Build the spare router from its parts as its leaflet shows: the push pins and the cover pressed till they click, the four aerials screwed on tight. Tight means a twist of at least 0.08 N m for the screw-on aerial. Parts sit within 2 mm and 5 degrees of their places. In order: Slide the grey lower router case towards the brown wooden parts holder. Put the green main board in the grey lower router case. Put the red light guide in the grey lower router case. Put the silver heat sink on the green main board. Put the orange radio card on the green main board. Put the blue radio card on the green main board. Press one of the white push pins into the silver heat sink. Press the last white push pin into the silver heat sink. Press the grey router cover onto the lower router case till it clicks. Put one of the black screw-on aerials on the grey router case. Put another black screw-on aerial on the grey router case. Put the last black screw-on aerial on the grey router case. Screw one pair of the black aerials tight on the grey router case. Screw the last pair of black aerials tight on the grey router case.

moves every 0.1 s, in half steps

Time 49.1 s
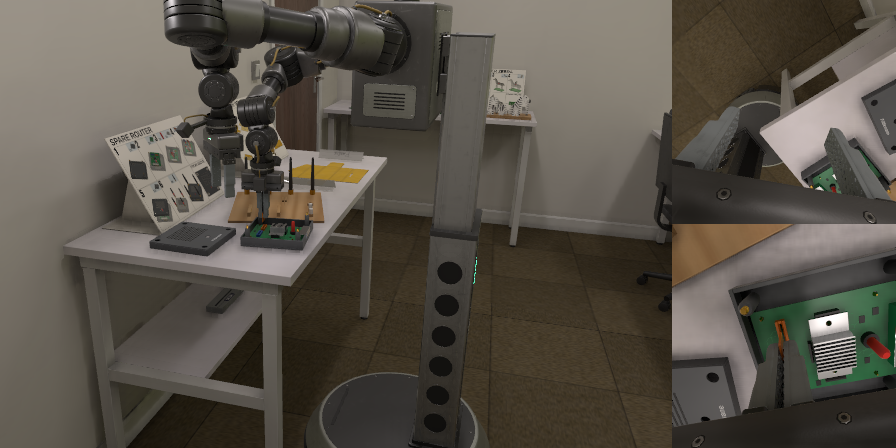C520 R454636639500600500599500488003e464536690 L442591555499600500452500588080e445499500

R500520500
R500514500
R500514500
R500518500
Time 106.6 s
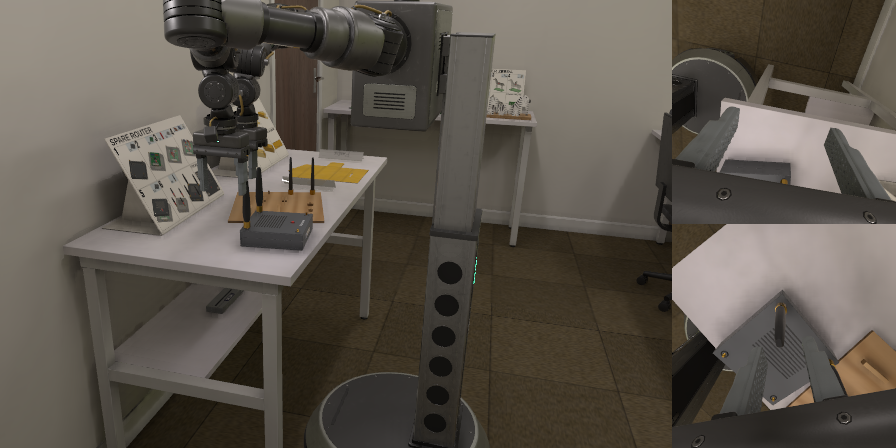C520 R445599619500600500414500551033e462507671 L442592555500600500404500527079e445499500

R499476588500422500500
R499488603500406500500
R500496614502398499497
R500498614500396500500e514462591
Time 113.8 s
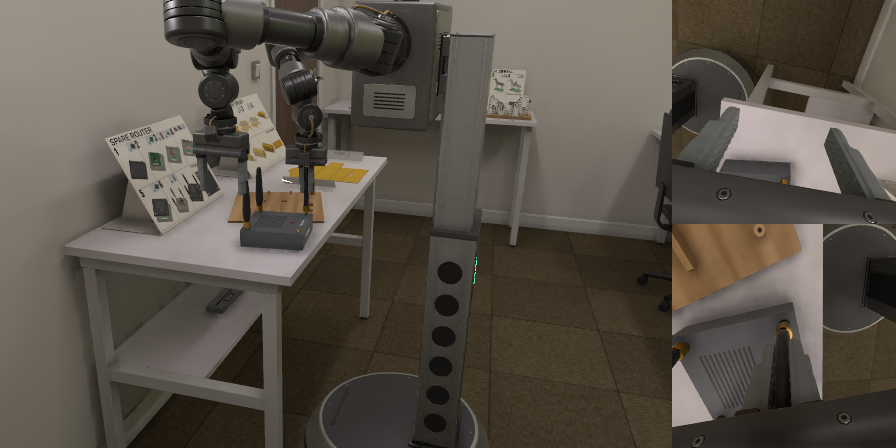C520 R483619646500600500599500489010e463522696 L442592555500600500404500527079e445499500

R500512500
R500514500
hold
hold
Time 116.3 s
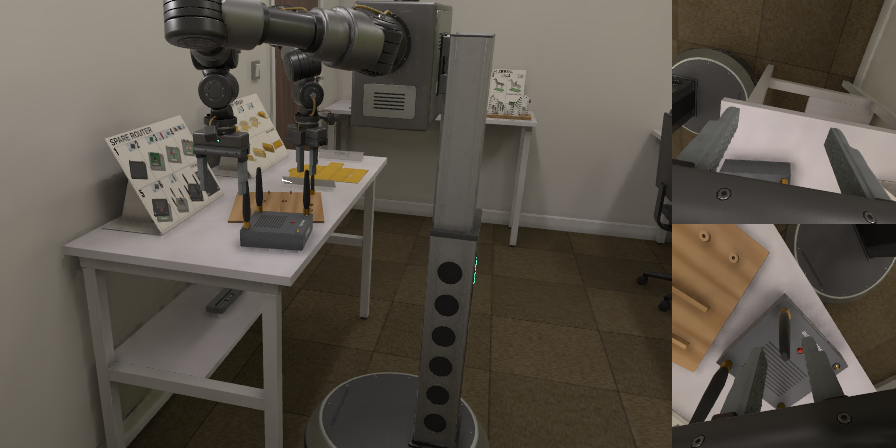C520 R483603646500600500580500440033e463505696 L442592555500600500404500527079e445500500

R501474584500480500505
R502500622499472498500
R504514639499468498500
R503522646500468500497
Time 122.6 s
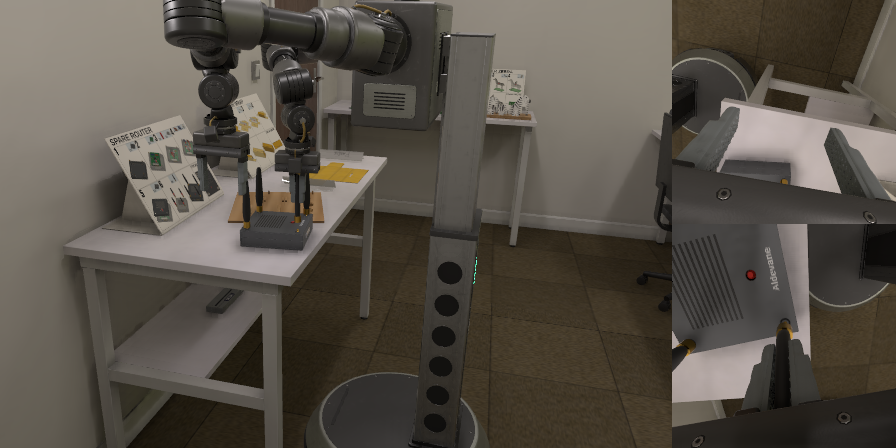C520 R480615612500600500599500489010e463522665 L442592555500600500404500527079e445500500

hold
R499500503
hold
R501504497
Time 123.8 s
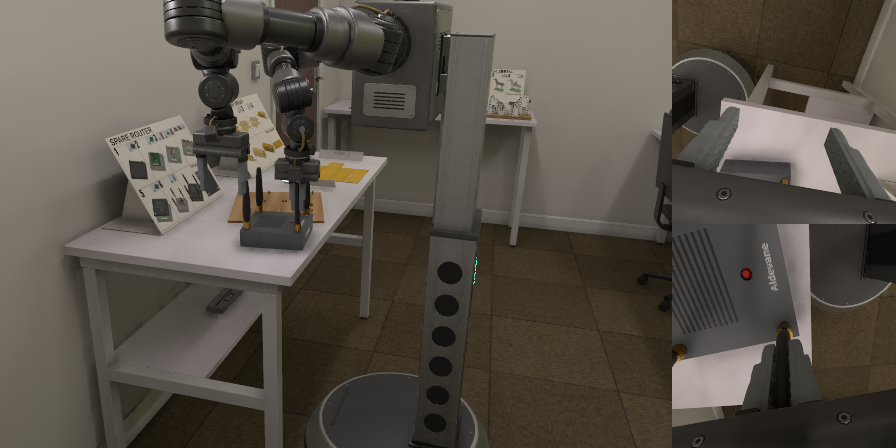C520 R479620612500600500599500489010e464526664 L442592555500600500404500527079e445500500

hold
R500504500500502500500
hold
hold
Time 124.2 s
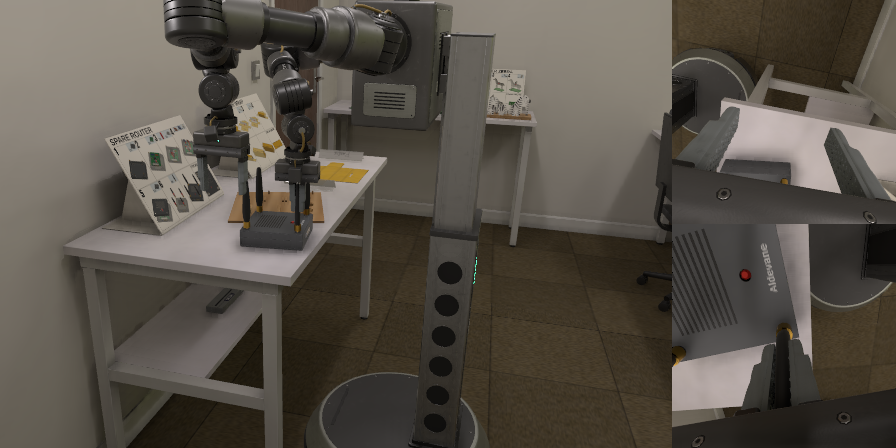C520 R479621612500600500599500488010e464527664 L442592555500600500404500527079e445500500

R500504500498528501500
R500504500500558500500
R500502500500576500500
R500502500500574500500e501508502
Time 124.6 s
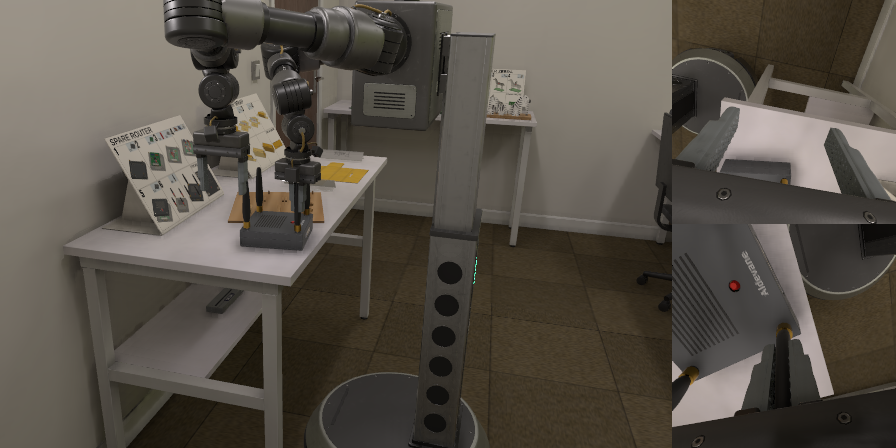C520 R479621612500600500591500460010e464529665 L442592555500600500404500527079e445500500

R500502500500550500500
R500502500500522500500
hold
hold
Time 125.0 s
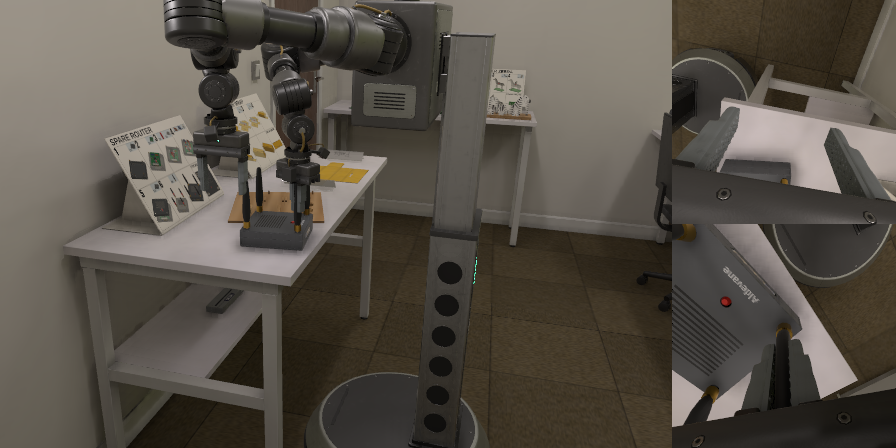C520 R479621612500600500580500441010e464529665 L442592555500600500404500527079e445500500

R500502500500502500523
hold
hold
hold
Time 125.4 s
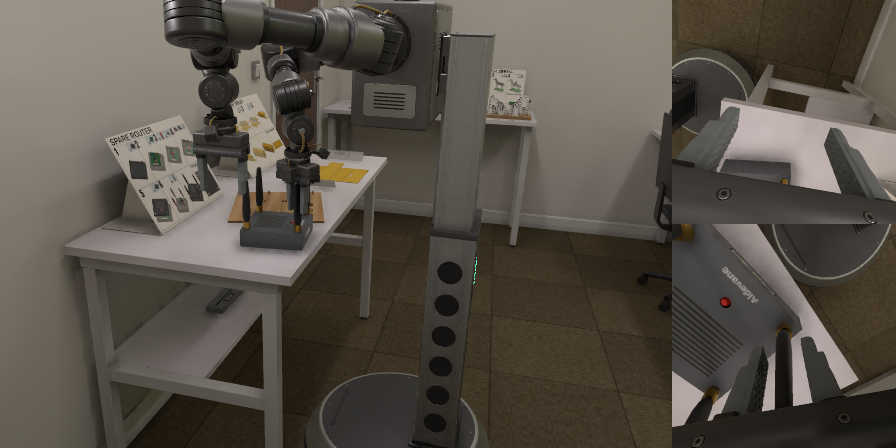C520 R479621612500600500580500440033e464529665 L442592555500600500404500527079e445500500

hold
hold
R501496502
R501476502e496478502
R500456500e493448499
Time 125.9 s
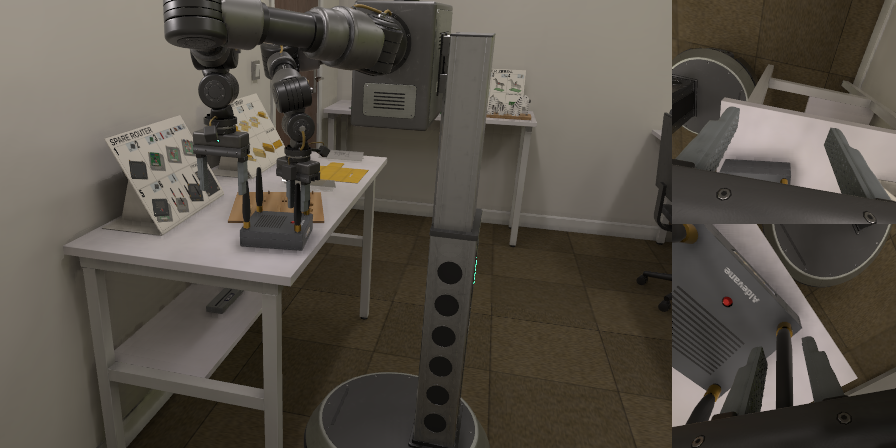C520 R479618612500600500580500440033e464528665 L442592555500600500404500527079e445500500

R500440500e492426497
R500436500e495430494
R500434500e496442502
R499438503e496440506 L503500505500502500460
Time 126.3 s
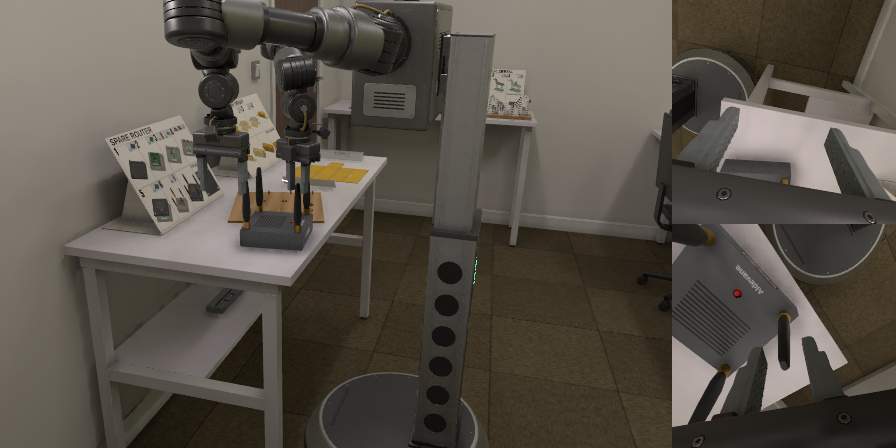C520 R479606612500600500580500440033e463515665 L442592555500600500404500527079e445500500

R488444517e499440516 L517502525500504500460
R473448536 L535504552500510500460
R451468564 L554510583500514500467e442494604
R436486587 L566512601500518500500e433496636
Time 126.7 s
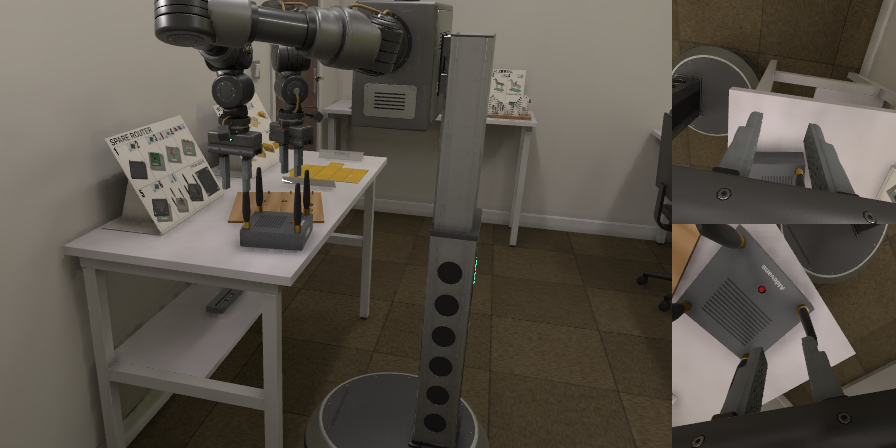C520 R473598619500600500580500440033e462505672 L450593566499600500406500534035e439499510

R439500584 L560512595500516500500e443480642
R452502566 L549508576502514499500e467426650
R465502546 L538506555502510499500e494374673
R468502540 L533504544500510500500e514368687
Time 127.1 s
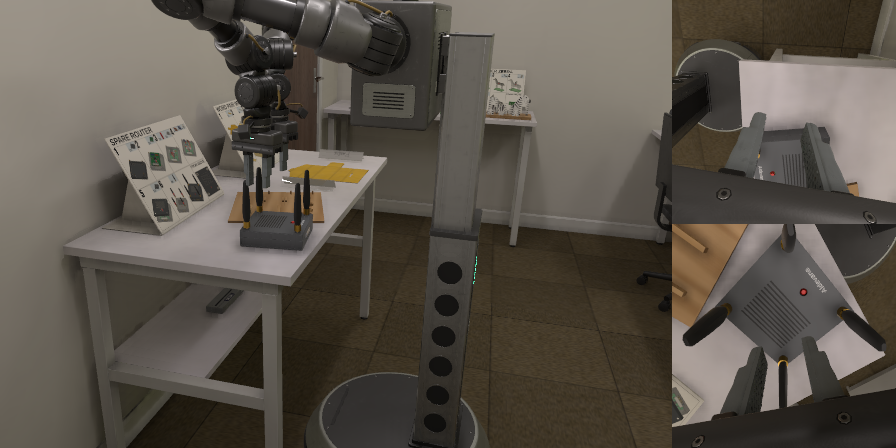C520 R463598632500600500580500440033e462504686 L459595580500600500409500542034e430487541

R457502553 L540504558500512500500e530404697
R441504576 L554508587500514500500e539450701
R435504586 L568512607500518500500e533500680
R445504574 L574514613500520500500e518544636
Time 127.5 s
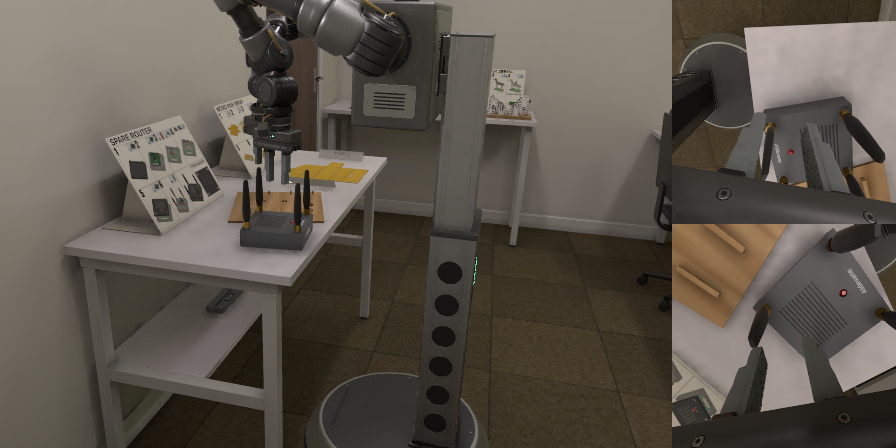C520 R453599646500600500580500440033e463503698 L470597597499600499414500552034e437475580

R463502547 L569512600502518499500e513554598
R482500518 L556510577502516499500e517542579
L536506547502510499500e514524551
L519504524e503514521
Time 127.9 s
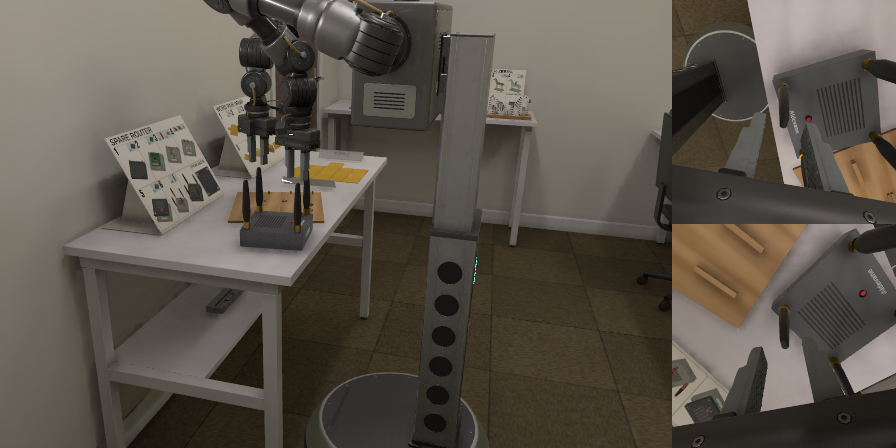C520 R449599650500600500580500440033e464503702 L479599611499600500419500559034e440484597

L504500509
hold
hold
R502526499 L498526496500502500500
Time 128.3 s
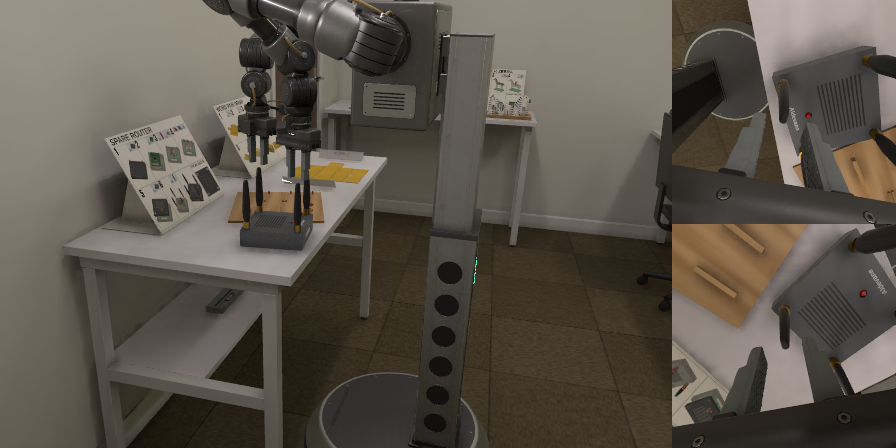C520 R449599650500600500580500440033e464503702 L479599612500600500420500559034e440485597

R502552499 L496554497e470580488
R503580501 L497582499e458624478
R496590502 L496590500e468636476
R498584501 L499582498e478620478
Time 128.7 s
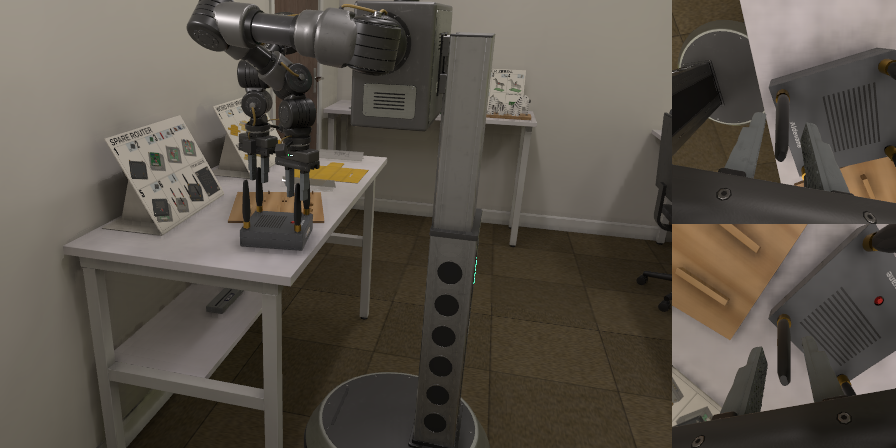C520 R449615650500600500580500440033e463513701 L479615611500600500420500560034e434504594

R500562500 L502562499e484596477
R502530499499498503500 L502532499e492552484
R504518500499498503466 L504518500500500500466
L500502500
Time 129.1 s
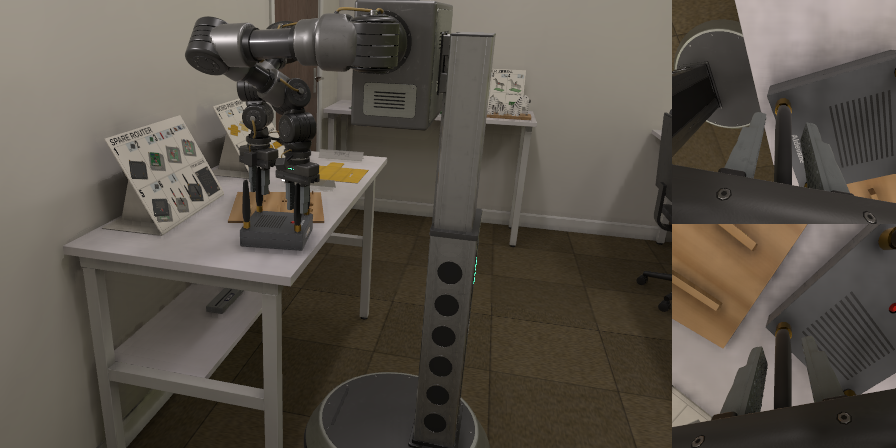C520 R449621650499600500580500440033e463519700 L479621611500600500420500560034e432517591

hold
R500500500
L500500500
hold
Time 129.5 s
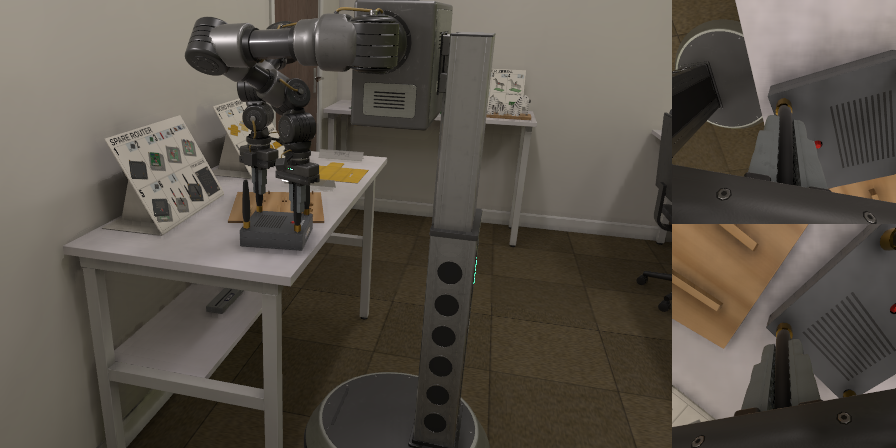C520 R449621650499600500580501441010e463519700 L479621611500600500420500560011e432518591

R499500498499506498500 L500500500501508502500
R499500498499538498500 L500500500501544502500
R499500498500574500500 L500500500500586500500
R500500500500596500500 L500500500500612500500e499496503
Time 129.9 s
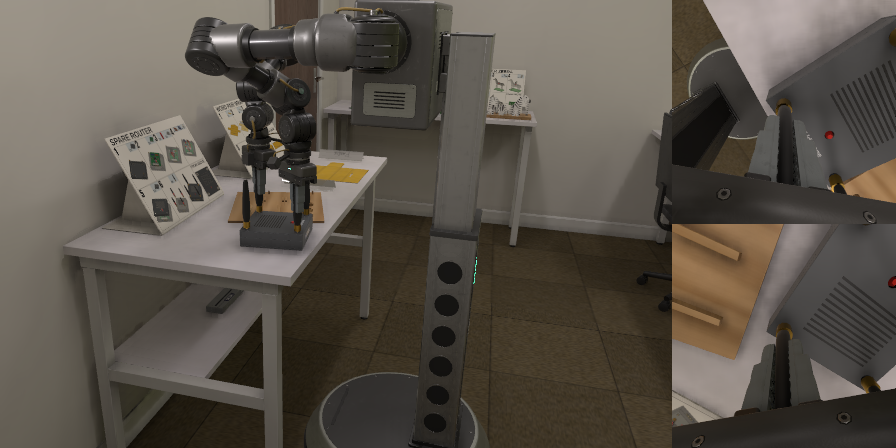C520 R449621650500600500558500419010e464521701 L479621611500600500447500585011e432518591

R500500500500600500500 L500500500500618500500
R500500500500602500500 L500500500500620500500
R500500500500600500500 L500500500500618500500e497498499
R500500500500600500500e503508505 L500500500500618500500
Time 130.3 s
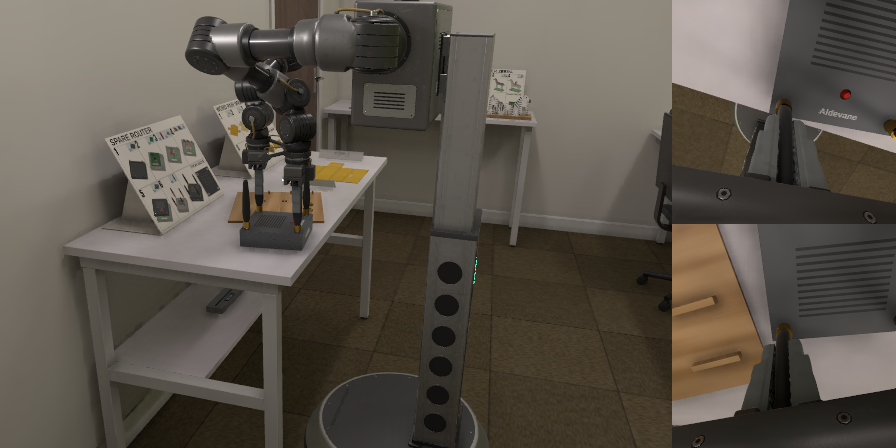C520 R449621650500600500494500400010e465526703 L479621611500600500525500597011e432517591

R500500500500600500500e499496498 L500500500500618500500
R500500500500600500500 L500500500500618500500
R501500502500600500500e498494496 L500500500500618500500
R501500502500602500500 L500500500500620500500
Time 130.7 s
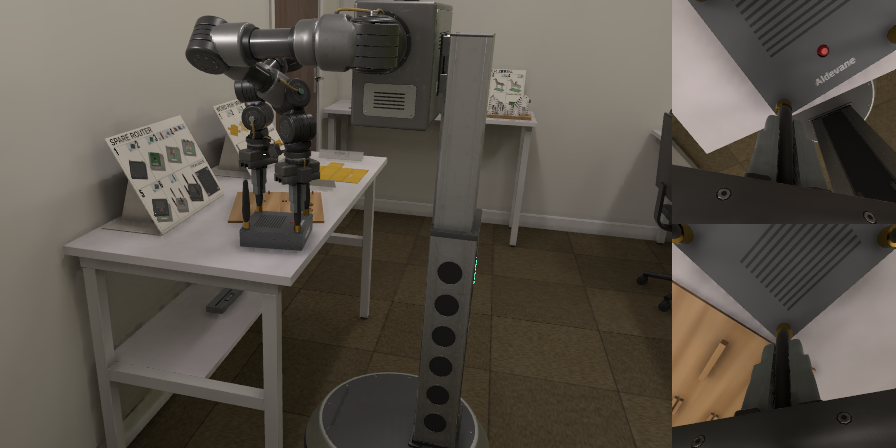C520 R449621650500600500432500426010e464526702 L479621612500600500587500550011e433517591

R501500502500600500500e500500500 L500500500500618500500e501498502
R501500502500600500500e499498498 L502500499500618500500
R501500502500600500500 L500500500500620500500
R501500502500600500500e500502500 L500500500500620500500
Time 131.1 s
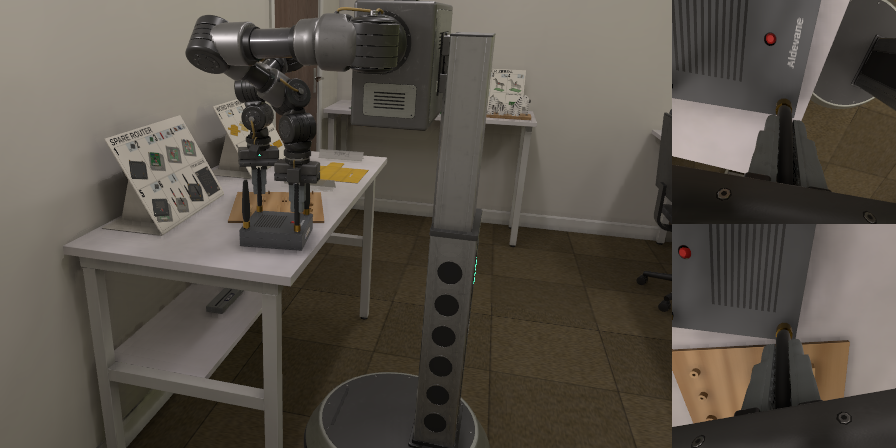C520 R449621650500600500401500485010e464526702 L479621612500600500596500472011e433517592

R500500500500600500500e499496498 L500500500500618500500e496516487
R500500500500600500500 L500500500500618500500
R500500500500600500500e500500500 L500500500500618500500
R502500499500602500500e499498498 L500500500500620500500
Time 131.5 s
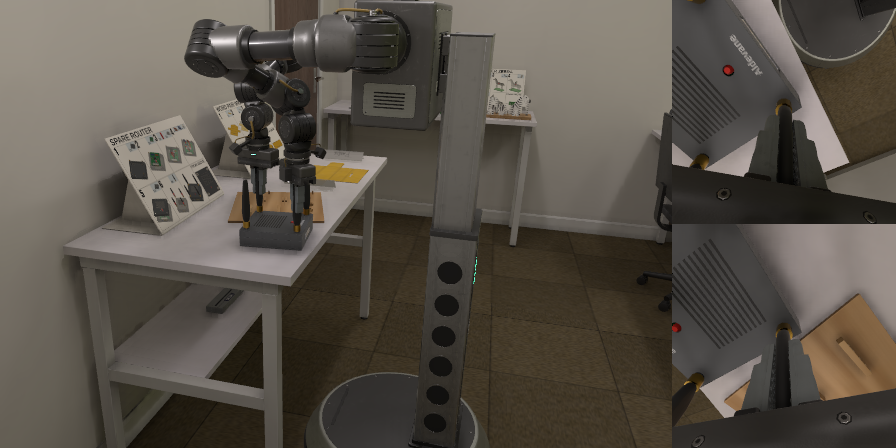C520 R449621650500600500414500550010e465527703 L479621611500600500547500412011e432519590

R502500499500600500500 L500500500500618500500
R502500499500600500500e500500500 L500500500500620500500
R502500499500600500500e500500500 L500500500500618500500
R502500499500602500500 L500500500500620500500
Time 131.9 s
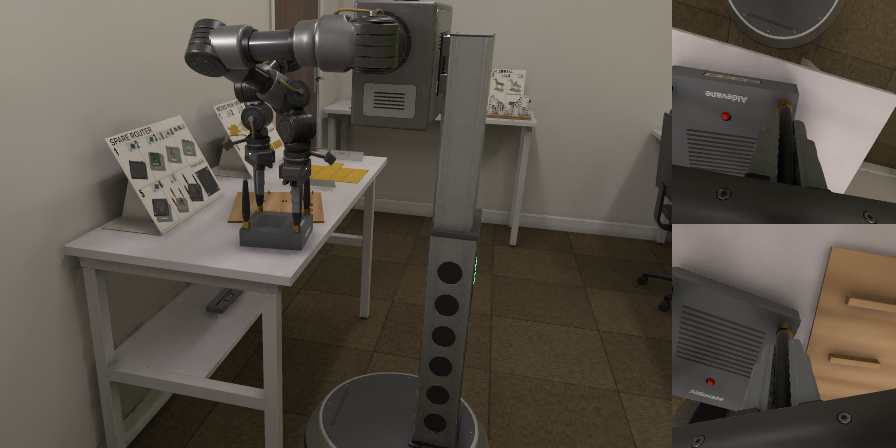C520 R449621650500600500464500593010e465526702 L479621611500600500470500405011e432518590

R502500499500596500500 L500500500500612500500
R501500497500564500500 L500500500500574500500
L501500502500532500500
hold
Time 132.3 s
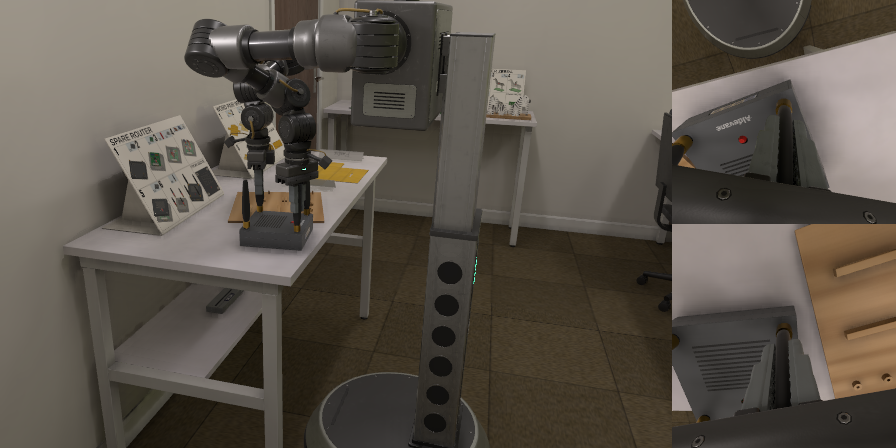C520 R449621650500600500501500600010e465529703 L479621611500600500433500426011e432519590

hold
R501500497500500500523 L501500502500500500523
hold
hold
L500500500500498500500
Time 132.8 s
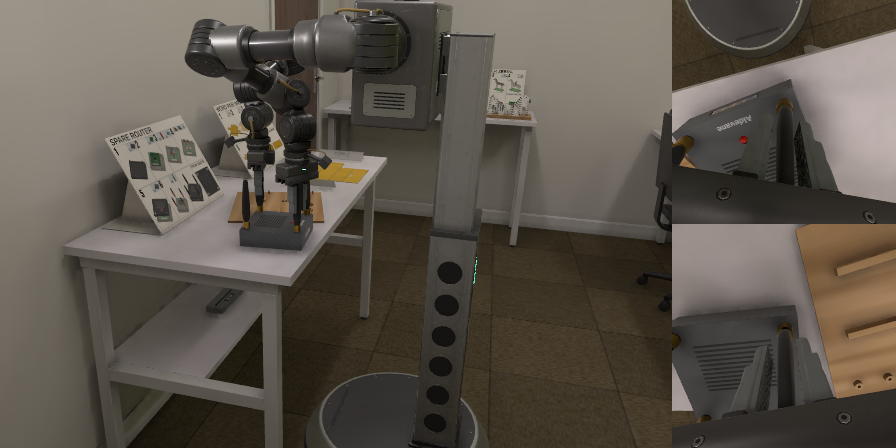C520 R449621650500600500501500600030e465530703 L479621612500600500432500427029e432519590

hold
hold
R500500500500492500500e499490503 L502500499500492500500
R500500500500456500500e496484497 L500500500500456500500
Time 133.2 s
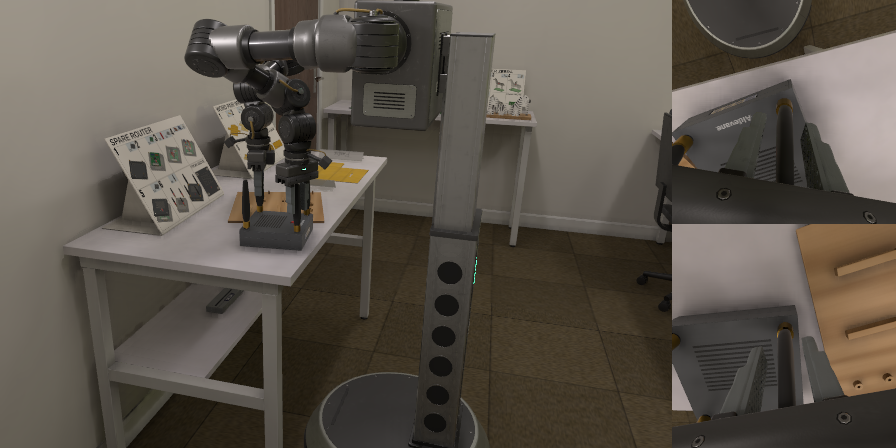C520 R449621650500600500499500600033e465529703 L479621611500600500434500425034e432519590

R502500499500414500500 L500500500500416500500
R502498499500390500500 L500500500500390500500e500500500
R500500500500384500500 L502500499500384500500
R500500500500384500500e494470487 L500500500500384500500
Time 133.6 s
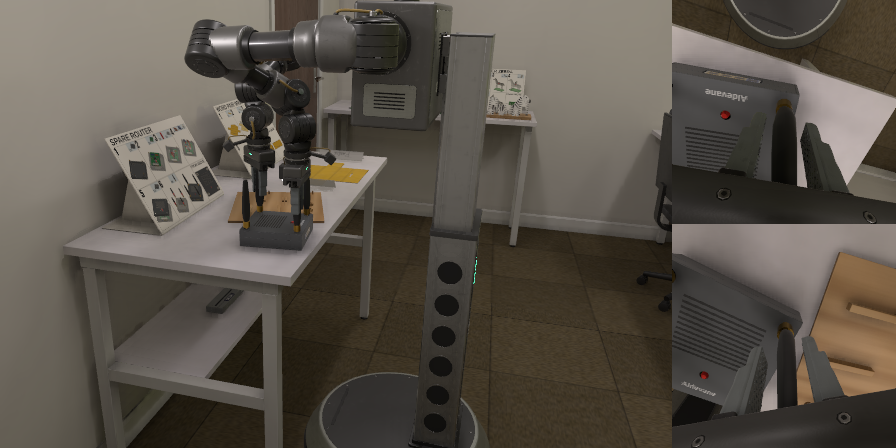C520 R449621650500600500439500579033e464525702 L479621611500600500492500400034e432519590

R500500500500384500500 L500500500500384500500
R500498500500382500500 L500500500500382500500e500500500
R500500500500382500500e495472489 L502500499500382500500
R500500500500382500500 L500500500500382500500
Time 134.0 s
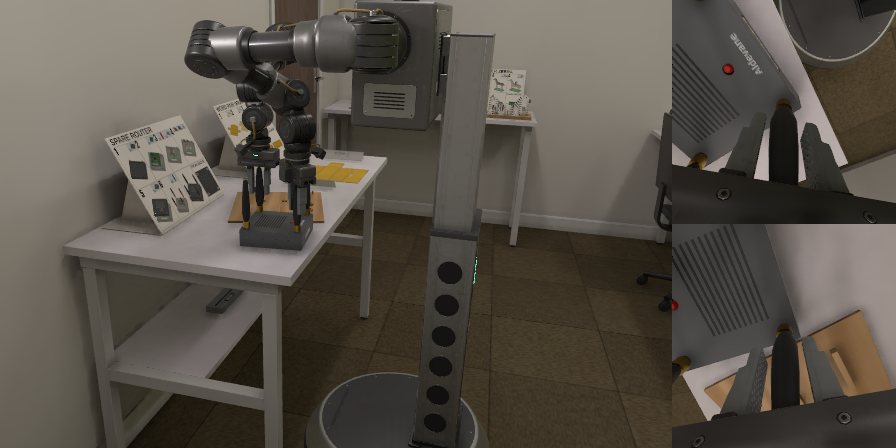C520 R449621650500600500401500513033e463519699 L479621611500600500565500424034e432519590

R500498500500384500500e497464484 L500500500500384500500
R500498500500384500500 L500498500500384500500
R500500500500384500500 L500500500500382500500
R502502499500384500500e497486490 L502502499500384500500e498500501
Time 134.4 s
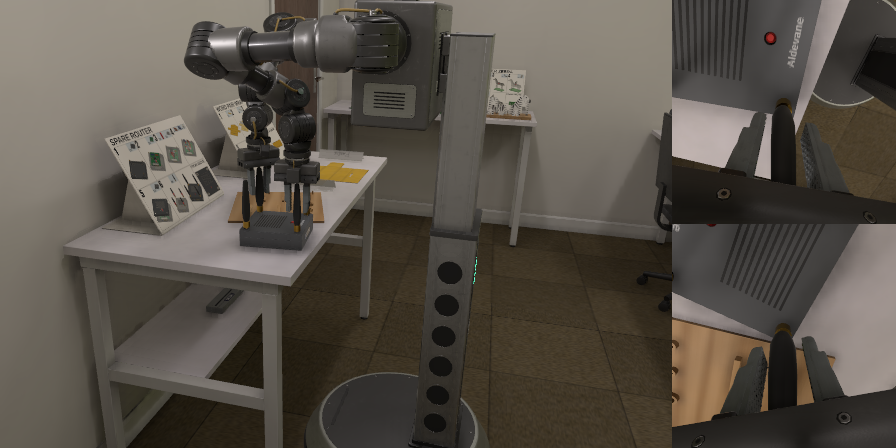C520 R449621650500600500421500439033e462513696 L479621611500600500600500492034e432520589

R500498500500384500500e498490496 L500500500500384500500
R500498500500382500500e498498501 L500500500500384500500
R499498503500384500500 L501498502500384500500
R500500500500384500500e499502503 L501500502500384500500
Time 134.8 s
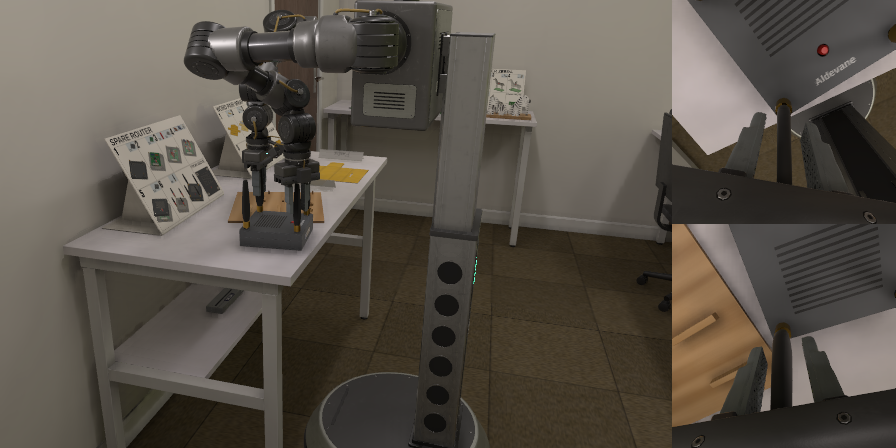C520 R449621650500600500487500401033e462512695 L479621611500600500576500565034e432520589

R499500498500384500500 L500500500500382500500
R502502499500384500500e500506504 L499500498500382500500
R500500500500384500500e499502503 L500500500500384500500
R503500501500382500500e499504507 L500500500500384500500
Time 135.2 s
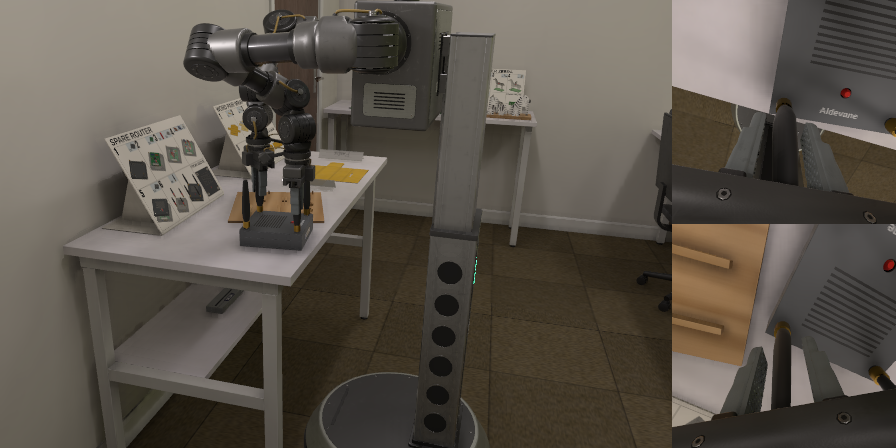C520 R449621650500600500561500421033e462512696 L479621611500600500508500600034e431521588

R500498500500382500500e500498500 L501500502500384500500
R500498500500384500500e499500503 L500500500500382500500
R500500500500384500500 L502500499500384500500
R500500500500382500500e499500503 L500500500499382498500
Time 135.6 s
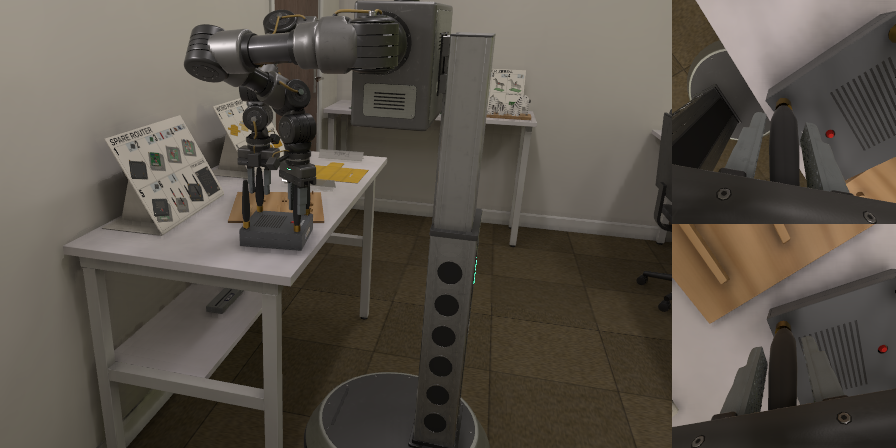C520 R449621650500600500599500487033e462512695 L479621611500600500435499576034e432521588

R500500500500382500500 L500498500499384498500
R502500499499384498500 L500500500500384500500e502498504
R500500500500384500500e498480483 L502500499500384500500
R500500500500384500500 L500500500500384500500
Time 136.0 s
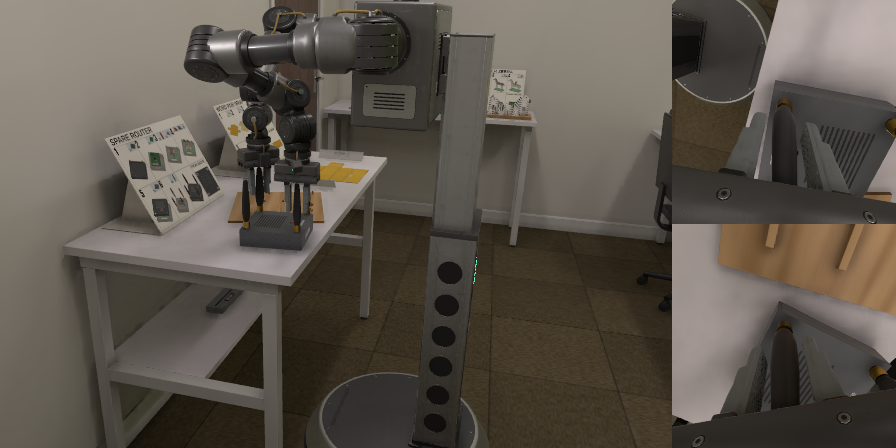C520 R449621650500600500579500562033e462509693 L479621611500600500400500508034e432521588

R500500500500392500466 L500498500500390500466
R500500500500428500500 L500500500500428500500
L500500500500468500500
R500498500500494500500
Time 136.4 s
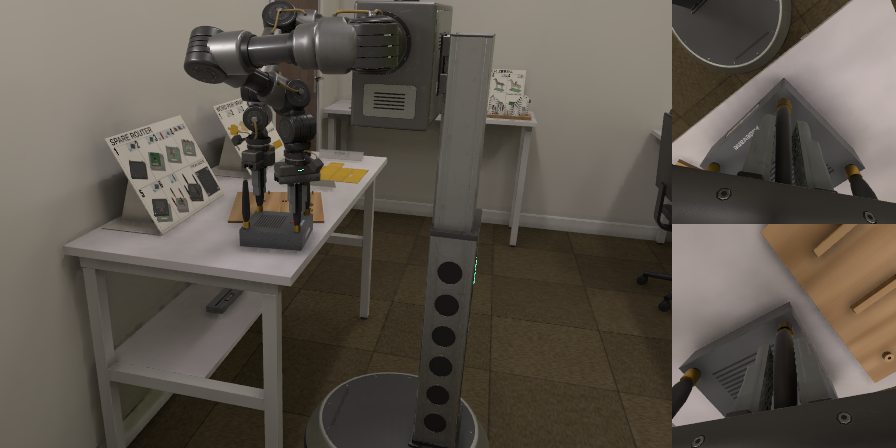C520 R449621650500600500538500593016e462507691 L479621611500600500410500457012e431522588

hold
hold
R500500500500508500500 L501500502500508500500
R500500500500544500500 L501500502500544500500
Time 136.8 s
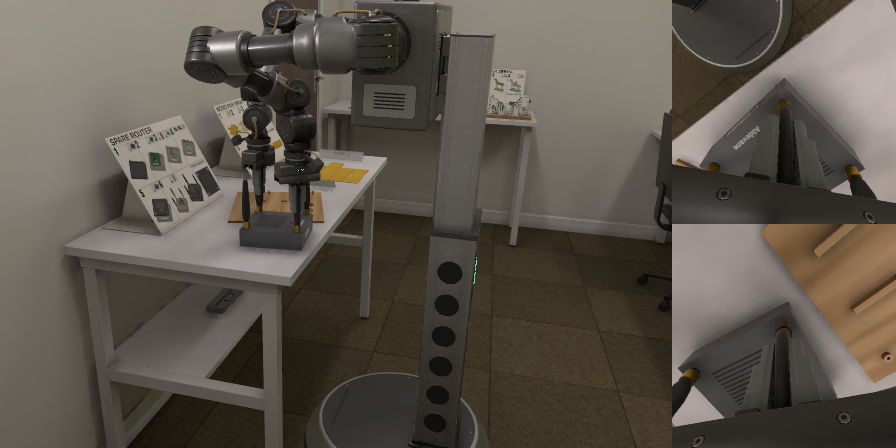C520 R449621650500600500539500592010e462507691 L479621611500600500409500458011e432522588

R500500500500584500500 L500500500500586500500
R500500500500610500500 L501500502500610500500e499494503
R500500500500616500500 L501500502500616500500
R500500500500616500500 L501500502500616500500
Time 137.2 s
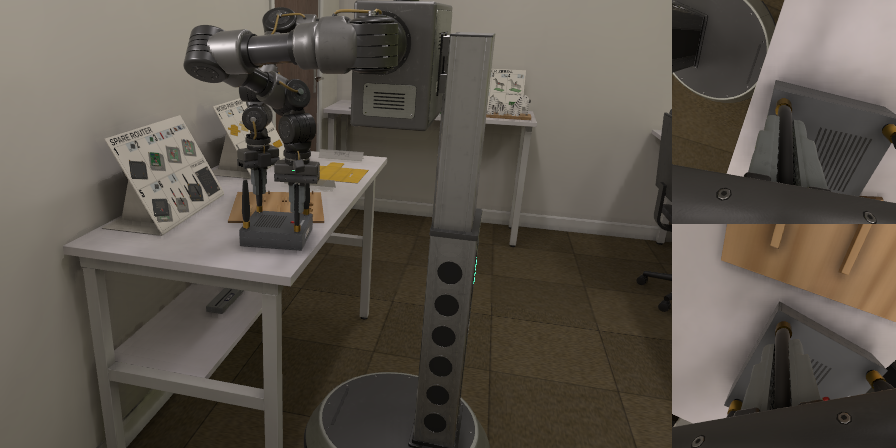C520 R449621650500600500587500550010e462511695 L479621611500600500402500521011e432521588

R500500500500616500500 L500500500500618500500
R502500499500618500500 L502500499500618500500e502496504
R502500499500616500500 L502500499500616500500
R502500499500616500500 L502500499500616500500
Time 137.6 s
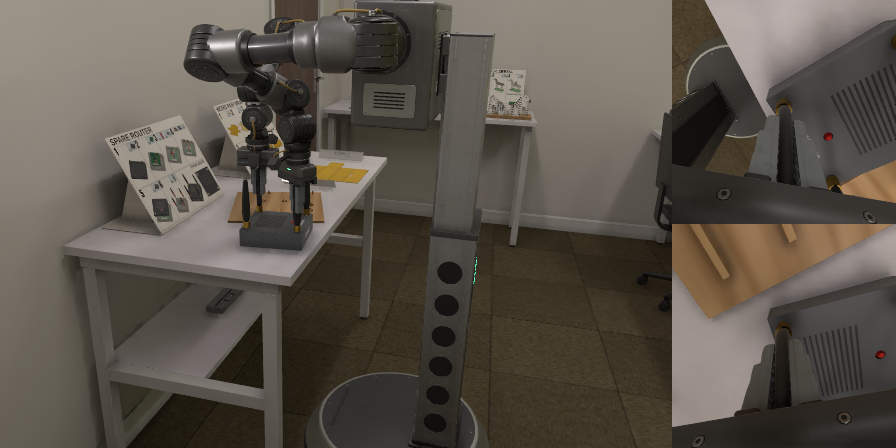C520 R449621650500600500597500474010e463517699 L479621611500600500445500584011e432521588

R502500499500618500500e504524513 L502500499500618500500
R502500499500616500500 L502500499500616500500
R502500499500616500500 L502500499500618500500e501492506
R502500499500616500500 L502500499500616500500
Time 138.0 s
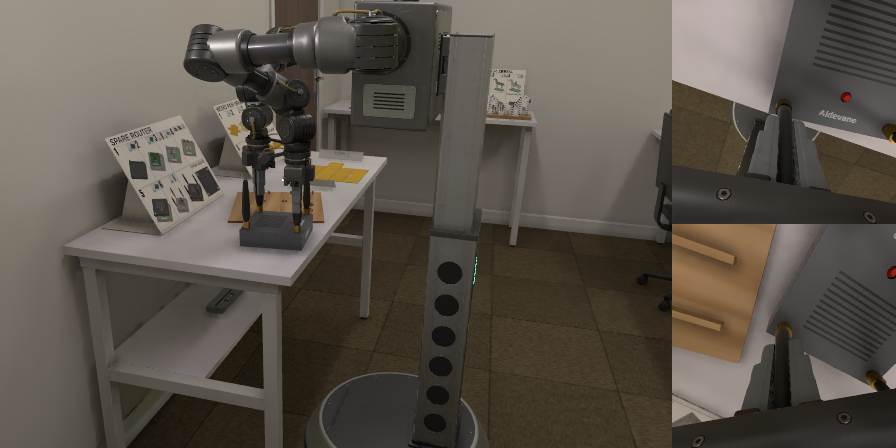C520 R449621650500600500550500413010e464523701 L479621611500600500521500598011e432521588

R502500499500616500500 L502500499500616500500
R502500499500618500500 L502500499500616500500
R502500499500616500500e501504502 L502500499500616500500
R501500497500616500500 L502500499500616500500
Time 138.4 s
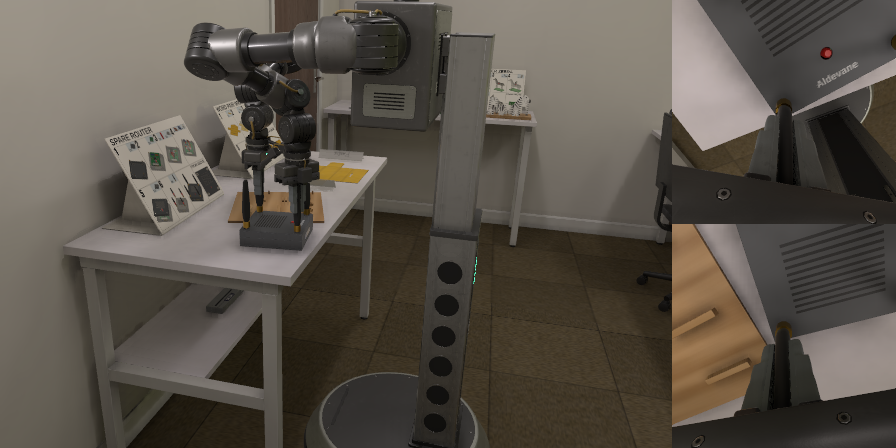C520 R449621650500600500474500404010e465527703 L479621612500600500584500554011e432520589

R503500496500616500500e498496496 L502500499500618500500e501496502
R503500496500616500500e501502497 L502500499500618500500
R503500496500616500500e500498500 L500500500500618500500
R503500496500616500500e498498496 L500500500502614499500
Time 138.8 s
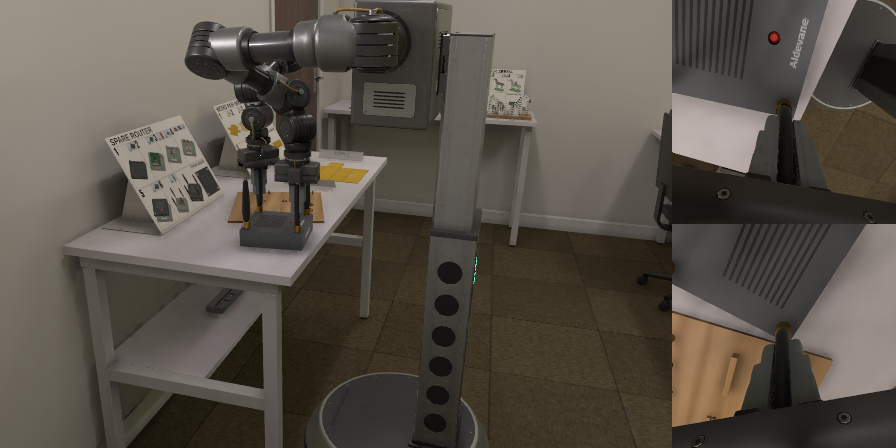C520 R449621650500600500413500450010e465527703 L479621612500600499598500479011e432520590

R501500497500618500500 L500500500502616499500
R501500497500616500500e499494498 L500500500500616500500
R501500497500616500500 L500500500500618500500
R501500497500616500500e498496496 L500500500500616500500e502494504
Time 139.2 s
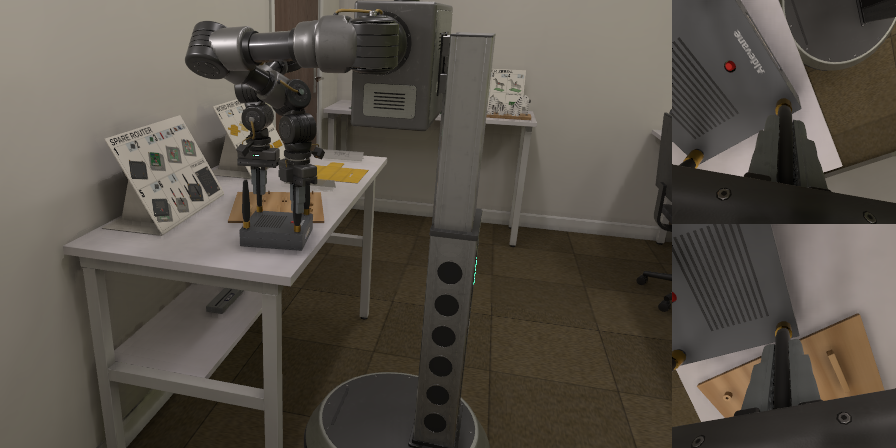C520 R449621650500600500403500526010e465527702 L479621611500600500554500416011e432520590

R501500497500618500500e500500500 L500500500502618499500
R501500497500616500500 L500500500500618500500
R501500497500616500500e501502502 L500500500500616500500
R499500498500618500500e502502504 L500502500500616500500
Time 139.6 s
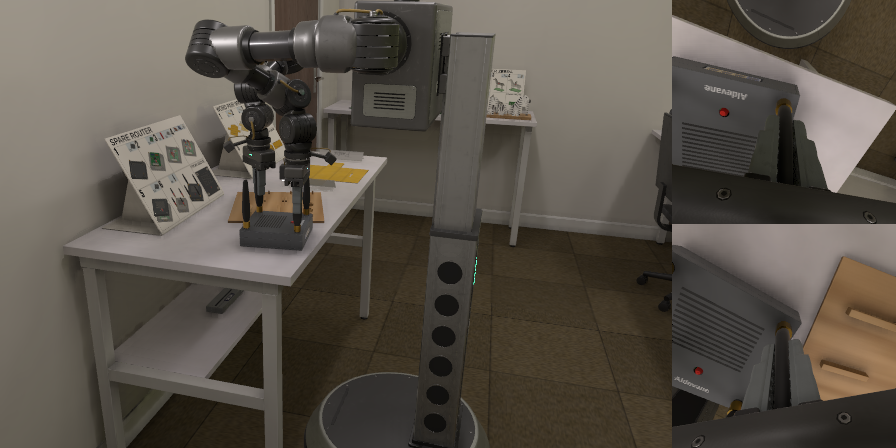C520 R449621650500600500450500587010e465528703 L479621611500600500479500402011e432519590

R499500498500610500500 L500502500500610500500
R499500498500574500500 L500500500500574500500
R500500500
R500500500500508500500 L500500500500506500500
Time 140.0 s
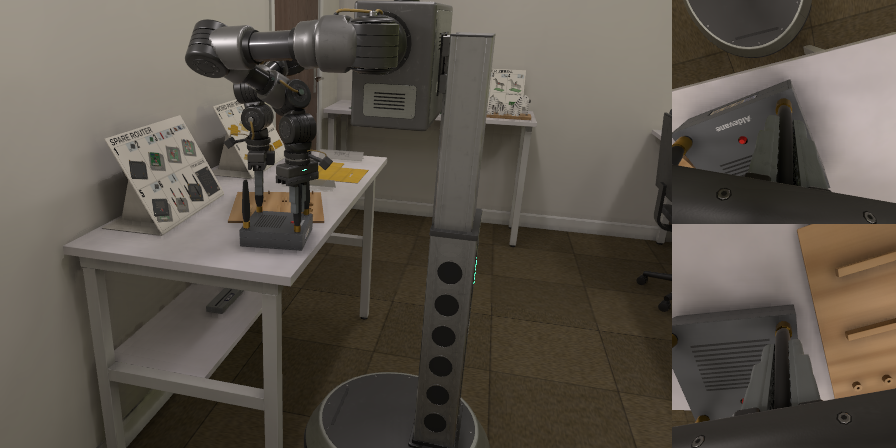C520 R449621650500600500500500600010e465529703 L479621611500600500433500426011e432519590

hold
hold
hold
R500500500500500500523 L500500500500500500523
hold
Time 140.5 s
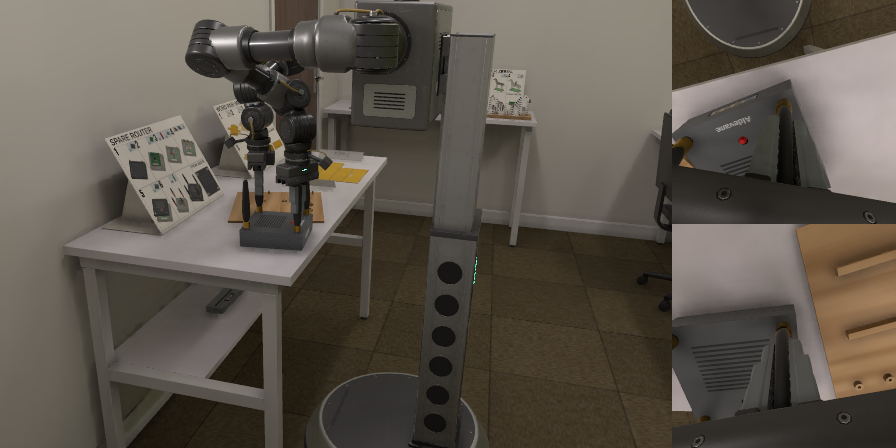C520 R449621650500600500501500600010e465529703 L479621611500600500433500426011e432519590

hold
hold
hold
L500500500
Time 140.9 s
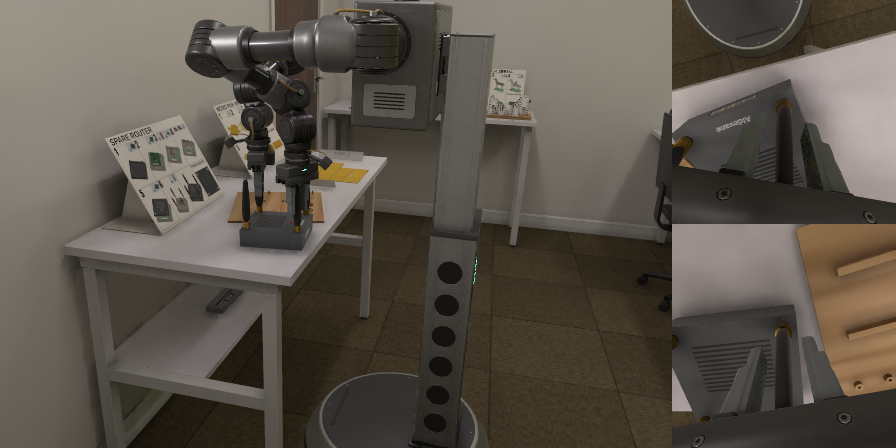C520 R449622650500600500501500600033e465529703 L479621611500600500433500426034e432519590

R500500500500476500500 L500500500500478500500
R500500500500434500500e496480496 L500500500500436500500e500498500
R500500500500400500500 L500500500500400500500
R500498500500386500500 L500500500500386500500
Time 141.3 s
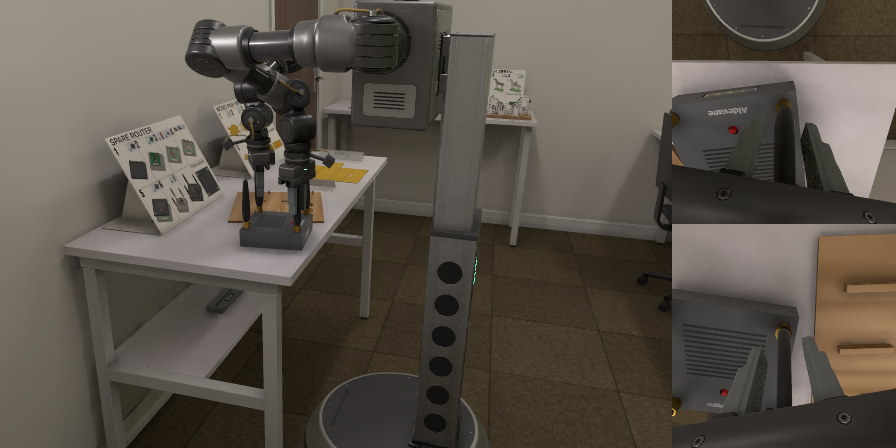C520 R449622650500600500465500594033e464527702 L479621611500600500463500407034e432519590

R502500499500382500500e493470490 L500500500500382500500e501502497
R500498500500382500500 L500500500500382500500
R500500500500382500500 L500500500500382500500
R500500500500384500500e495470489 L502500499502384499500e500502496
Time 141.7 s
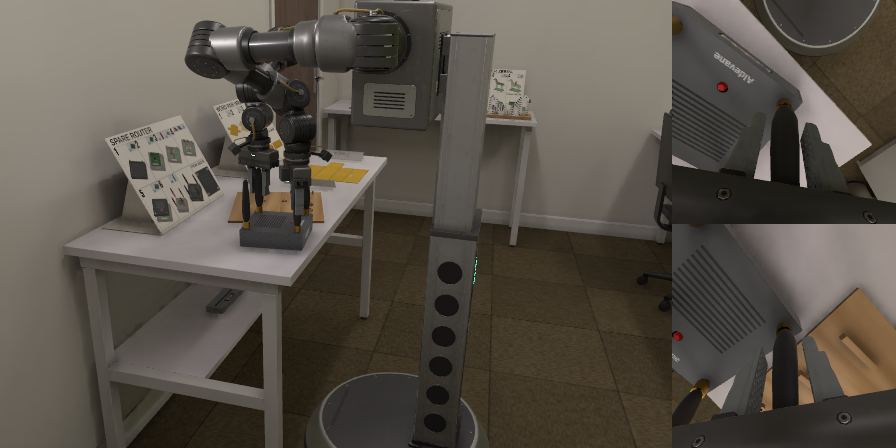C520 R449622650500600500409500541033e463521700 L479621611500600499540500408034e432520590

R502500499500382500500 L502500499502382499500
R500498500500384500500 L500500500500384500500
R500498500500384500500e494470483 L500500500500382500500
R500500500500384500500 L501500502500384500500
